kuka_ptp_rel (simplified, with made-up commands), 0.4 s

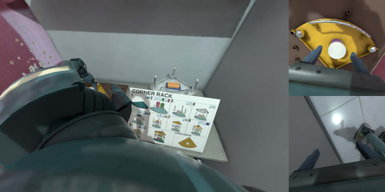R joints -12 24 -44 28 -120 7 -43, 31 -377 443, 1 -3 -100, -53 85 -3, 110. L joints 128 113 -132 47 -96 77 -18, 104 782 879, 0 -1 -100, -67 74 -1, 86. Torso joints 460. Base. Head 52 46. Camera 79 63 1389, 43 55 -72, 78 -62 0

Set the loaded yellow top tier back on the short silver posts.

R: PTP_REL {A1 -0.33, A2 0.03, A3 0.97, A4 0.46, A5 -1.61, A6 0.29, A7 0.79}
L: PTP_REL {A1 5.98, A2 -0.45, A3 -8.25, A4 -4.09, A5 1.63, A6 -2.94, A7 -1.89}
